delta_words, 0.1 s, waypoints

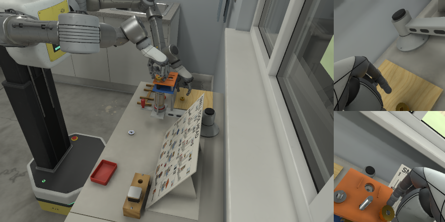R -7 528 925, -1 100 2, 93 1 -36, 18, tips 15 27 134, 16 75 135, 7 47 80, -11 43 71. L 134 745 1151, 0 100 0, -86 0 51, 28, tips 14 -20 134, 17 -81 135, 7 -47 80, -11 -44 71. Base. Camera 816, 3 61 79, 100 -5 0

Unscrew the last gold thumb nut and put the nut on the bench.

R right 0 tipnear 2 cw 47 open 1t500500500i500499500m500500500r500500500 L right 0 tipaway 0 open 1t500500500m500500499r500500499 B500500500
